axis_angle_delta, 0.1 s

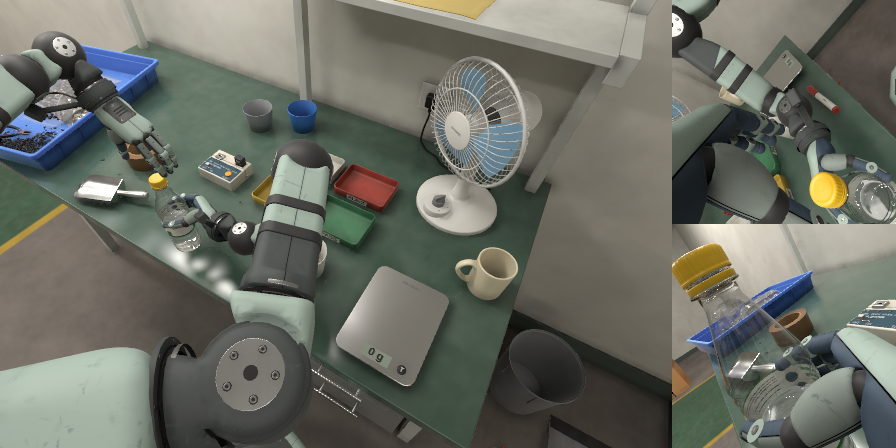R 550 -36 868, 16 97 -21, 99 -16 0, 50, tips 14 10 104, 18 72 105, 3 73 105, -11 74 102. L 545 -40 1023, 0 0 -100, 65 76 0, 81, tips 13 10 103, 18 -89 104, 3 -89 105, -11 -90 102. Camera -41 -259 1485, 61 -16 -78, -24 -97 1

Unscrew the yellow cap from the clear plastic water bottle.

right position: 0.0 0.0 -0.3; rotation: -0.44 0.90 0.05 0.3; gripper: 3.5; thumb: 0.2 3.3 -0.8; index: -0.1 -2.2 -0.3; middle: 0.0 -1.3 -0.2; ring: 0.0 -0.6 0.0
left position: 0.0 0.0 0.0
